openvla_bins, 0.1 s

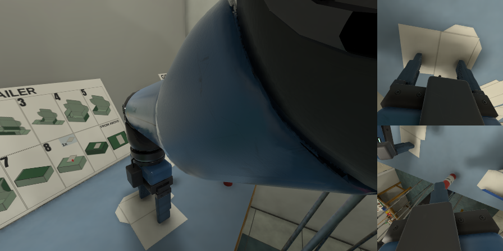R 85 29 472, -15 97 -19, 26 23 94, 0. L -81 179 397, -1 92 38, -64 -30 71, 75. Base. Camera 321, -2 -94 -35

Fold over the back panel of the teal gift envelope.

128 128 128 128 128 128 3 134 129 125 128 128 128 207 128 128 128
